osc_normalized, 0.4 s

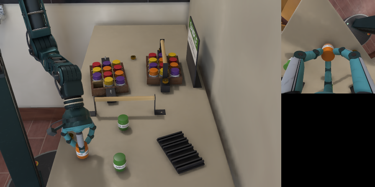R 113 -423 896, 0 0 -100, 15 99 0, 32, tips 0 -24 151, 21 12 152, -22 13 151. Base. Camera -4 -1166 1632, 34 74 -59, 91 -42 -1

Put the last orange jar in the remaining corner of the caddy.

[0.046, 0.076, 0.336, -0.001, 0.000, 0.006, 0.77, 0.000, 0.016, -0.009, -0.020, -0.013, -0.016, 0.018, -0.008, -0.018, 0.000, 0.000, 0.000]
